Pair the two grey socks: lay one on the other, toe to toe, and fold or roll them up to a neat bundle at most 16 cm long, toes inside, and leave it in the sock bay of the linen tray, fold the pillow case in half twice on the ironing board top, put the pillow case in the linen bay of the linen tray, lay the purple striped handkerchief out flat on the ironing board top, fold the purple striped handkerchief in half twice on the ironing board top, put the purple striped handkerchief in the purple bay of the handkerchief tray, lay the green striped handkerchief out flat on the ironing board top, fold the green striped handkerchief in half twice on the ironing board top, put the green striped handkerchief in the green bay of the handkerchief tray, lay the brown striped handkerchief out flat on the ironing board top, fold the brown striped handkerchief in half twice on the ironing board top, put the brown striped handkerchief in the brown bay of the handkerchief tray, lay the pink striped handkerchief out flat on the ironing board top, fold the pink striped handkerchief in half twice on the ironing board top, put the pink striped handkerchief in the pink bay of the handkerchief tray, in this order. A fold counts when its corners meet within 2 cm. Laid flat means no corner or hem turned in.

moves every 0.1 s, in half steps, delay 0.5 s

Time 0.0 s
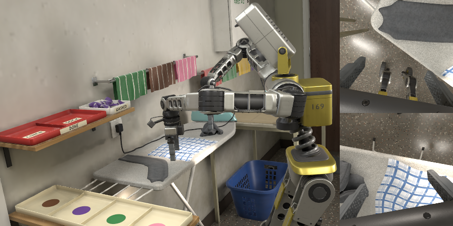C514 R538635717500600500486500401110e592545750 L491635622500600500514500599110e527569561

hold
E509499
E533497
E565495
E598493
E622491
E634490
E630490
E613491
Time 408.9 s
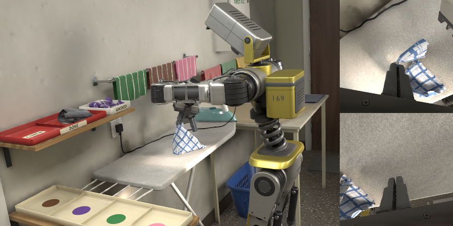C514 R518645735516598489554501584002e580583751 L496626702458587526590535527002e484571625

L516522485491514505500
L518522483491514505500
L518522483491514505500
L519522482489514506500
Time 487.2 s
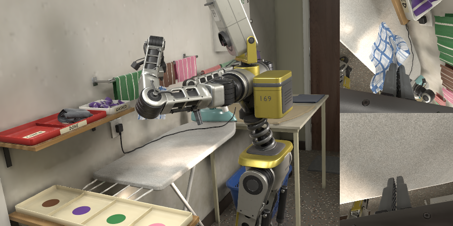C514 R526639742517598488554501584004e586574764 L473565641479581554477442578003e481565554

L456466429517476509500
L458472429515476508500
L458478431515476508500
L456482431515476508500e555510468
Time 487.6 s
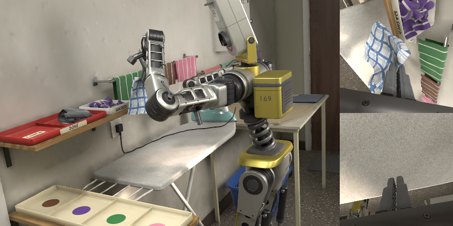C514 R526639742517598488554501584004e586574764 L465554627465573558467432565003e490565543

L454486430513480508500
L451490432511484510500
L447494435509486509500
L443496435507488509500e522508491
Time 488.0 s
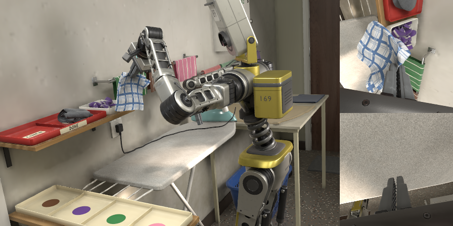C514 R526639742517598488554501584004e586574764 L456547611450563559461423550003e504566533

L435496436507490509500
L430496437507490509500
L432496443505490509500
L431494449505490509500
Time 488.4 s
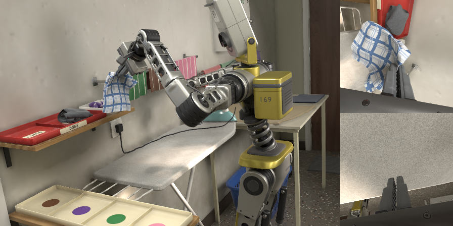C514 R526639742517598488554501584004e586574764 L445544596438554556460416537003e514567528

L428496455507490509500
L428496457507490509500
L425498459507488509500
L420500464509488509500
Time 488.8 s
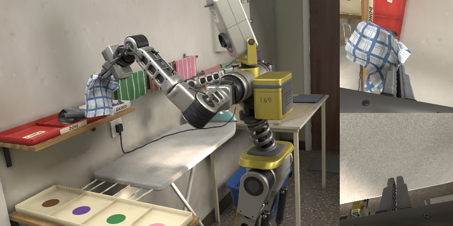C514 R526639742517598488554501584004e586574764 L430543582430547554463412530003e514568528

L417500474508486511500
L416500483508486511500
L413500499508490513500e455494528
L411500513506494513500
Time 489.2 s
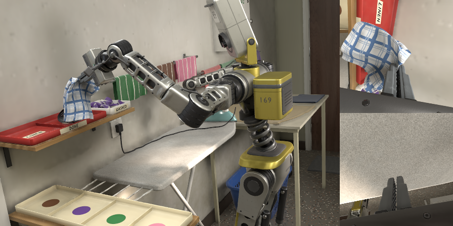C514 R526639742517598488554501584004e586574764 L414542571424540551467408523003e508567531

L412502521506494511500e445494540
L415504528506496511500
L420504535504496511500e446494553
L421506539505496509500
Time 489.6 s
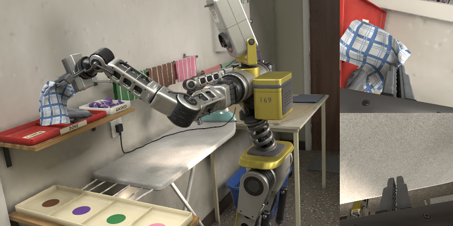C514 R526639742517598488554501584004e586574764 L396543566417531546473405515003e499567536

L425506543505496509500
L431508544505498509500
L444504534505498507500
L462502525503498505500
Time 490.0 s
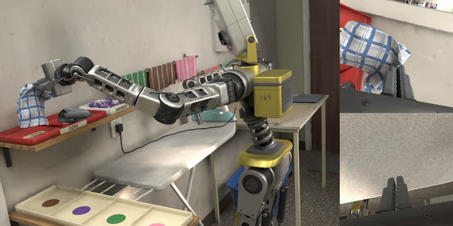C514 R526639742517598488554500584004e586573764 L377544571413522544480403510003e486566547

L482500513
hold
hold
hold
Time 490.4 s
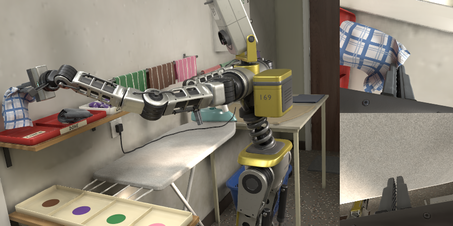C514 R526639742517598488554501584004e586573764 L361546580411516543486401507003e475565562

hold
hold
L500498500502500502500
hold
